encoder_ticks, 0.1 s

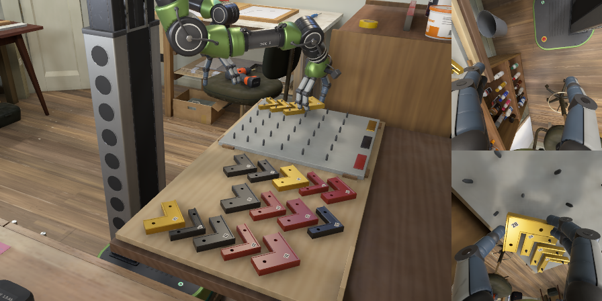R joints -38 16 80 19 -60 150, 492 141 964, 0 0 -100, -45 -89 0, 69, tips 0 -43 145, 12 40 147, -12 46 147. L joints -11 -51 133 1 -106 -3, 136 203 956, 26 -10 -96, -94 22 -27, 126, tips 0 75 145, 12 -74 147, -12 -74 147. Torso joints 801. Base. Camera 713 -1052 1420, -35 81 -48, 91 41 3
1615,2227,2956,2260,1370,3759,69,0,-43,145,12,40,147,-12,46,147,1921,1469,3556,2057,843,2014,126,0,75,145,12,-74,147,-12,-74,147,801,0,0,2048

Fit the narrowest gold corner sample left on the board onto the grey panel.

1615,2226,2948,2262,1378,3755,55,0,-38,146,12,39,146,-12,37,147,1921,1469,3556,2057,843,2015,126,0,75,145,12,-74,147,-12,-74,147,801,0,0,2048
